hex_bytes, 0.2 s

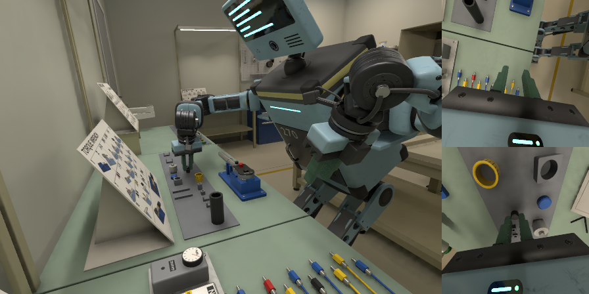R -157 335 866, -10 97 21, -91 0 -42, 16. L 186 195 419, -16 89 44, 94 0 34, 30. Base. Camera 368, -2 28 96, 100 6 0

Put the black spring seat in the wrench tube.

7FD8057D6800800800E01800800800800800800BA1800800800
